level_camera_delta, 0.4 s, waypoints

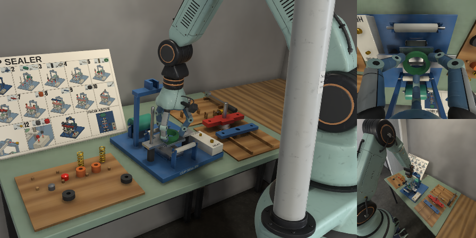R 9 477 910, 0 100 0, -98 0 -20, 54, tips 0 -35 146, 30 17 146, -31 17 146. Base. Camera 571, 3 43 90, 100 -7 0

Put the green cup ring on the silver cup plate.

R500501500500500500505t500497500i503502500m497502500 B500500500
